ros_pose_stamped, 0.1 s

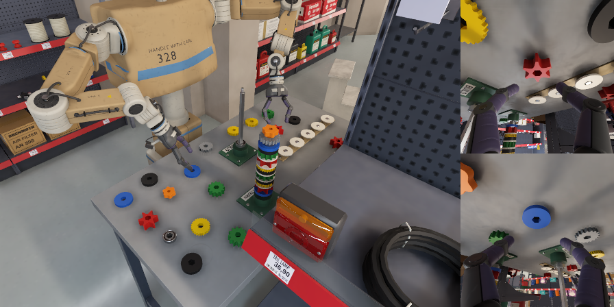R 338 -184 70, 32 39 -87, -77 64 0, 75, tips 0 -46 146, 0 46 147. L 409 237 64, 39 -30 -87, 61 79 0, 60, tips 0 39 146, 0 -38 147. Base. Camera 987 -646 754, -53 55 -65, 71 70 1
right_pose: {position: {x: 0.3384, y: -0.1844, z: 0.0695}, orientation: {x: -0.411, y: 0.874, z: 0.111, w: 0.235}}
right_gripper: {position: 0.0754}
right_thumb: {thumb_x: 0.0000, thumb_y: -0.0463, thumb_z: 0.1459}
right_index: {index_x: 0.0000, index_y: 0.0458, index_z: 0.1469}
left_pose: {position: {x: 0.4088, y: 0.2367, z: 0.0639}, orientation: {x: 0.312, y: 0.915, z: -0.083, w: 0.244}}
left_gripper: {position: 0.0604}
left_thumb: {thumb_x: 0.0000, thumb_y: 0.0389, thumb_z: 0.1463}
left_index: {index_x: 0.0000, index_y: -0.0381, index_z: 0.1470}
base: {forward: 0.0000, left: 0.0000, turn_left: 0.000}

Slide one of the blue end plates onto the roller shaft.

right_pose: {position: {x: 0.3401, y: -0.1850, z: 0.0522}, orientation: {x: -0.415, y: 0.872, z: 0.112, w: 0.234}}
right_gripper: {position: 0.0757}
right_thumb: {thumb_x: 0.0000, thumb_y: -0.0464, thumb_z: 0.1465}
right_index: {index_x: 0.0000, index_y: 0.0456, index_z: 0.1468}
left_pose: {position: {x: 0.4089, y: 0.2367, z: 0.0638}, orientation: {x: 0.312, y: 0.915, z: -0.084, w: 0.243}}
left_gripper: {position: 0.0605}
left_thumb: {thumb_x: 0.0000, thumb_y: 0.0391, thumb_z: 0.1464}
left_index: {index_x: 0.0000, index_y: -0.0384, index_z: 0.1471}
